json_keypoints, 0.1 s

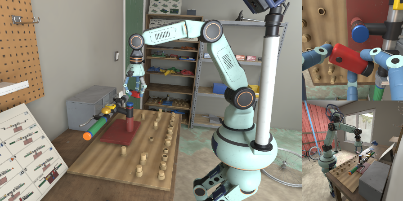R 511 122 1114, 1 1 -100, 85 -53 0, 44, tips 0 -43 146, 21 11 146, -21 11 146. Base. Camera 283 1038 1410, 14 -93 -34, -98 -17 5
{"arm": {"points": [510.2, 121.7, 1233.9, 483.8, 139.1, 1113.8, 538.3, 105.5, 1114.1], "thumb": [0.0, -43.3, 146.3], "index": [20.5, 11.1, 146.0], "middle": [-20.5, 11.4, 146.4]}, "base": [0.0, 0.0, 0.000]}

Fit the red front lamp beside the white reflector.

{"arm": {"points": [563.5, 103.6, 1240.2, 541.4, 110.6, 1119.9, 588.7, 97.2, 1120.5], "thumb": [0.0, -34.5, 145.0], "index": [8.7, 5.8, 141.1], "middle": [-8.2, 4.5, 141.2]}, "base": [0.0, -0.3, 0.000]}
